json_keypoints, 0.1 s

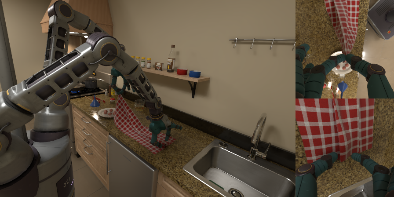R 689 345 43, 28 26 -93, 67 63 38, 44, tips 0 -38 232, 37 165 206, 0 35 234, -37 164 207. L 321 671 303, 3 3 -100, -70 -71 -4, 0, tips 0 17 232, 37 -124 232, 0 -8 235, -37 -124 232. Camera 541 -620 669, 2 95 -31, 100 0 7
{"right": {"points": [656.1, 313.7, 154.4, 667.7, 324.4, 31.1, 711.0, 365.2, 55.5], "thumb": [0.0, -37.8, 231.8], "index": [36.8, 164.6, 206.2], "middle": [0.0, 34.8, 234.1], "ring": [-36.8, 163.8, 206.6]}, "left": {"points": [317.1, 667.6, 423.1, 313.5, 664.4, 302.8, 327.6, 678.6, 303.6], "thumb": [0.0, 16.5, 231.8], "index": [36.8, -124.3, 232.2], "middle": [0.0, -8.0, 234.7], "ring": [-36.8, -124.5, 232.0]}}

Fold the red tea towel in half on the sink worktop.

{"right": {"points": [656.7, 313.8, 153.4, 668.2, 324.3, 30.1, 711.9, 365.3, 54.7], "thumb": [0.0, -39.0, 231.7], "index": [36.9, 164.5, 206.3], "middle": [0.0, 34.9, 234.0], "ring": [-36.9, 163.6, 207.0]}, "left": {"points": [317.0, 667.3, 423.5, 313.5, 664.1, 303.2, 327.5, 678.3, 304.0], "thumb": [0.0, 5.2, 227.2], "index": [36.9, -124.1, 232.3], "middle": [0.0, 9.6, 226.6]}}
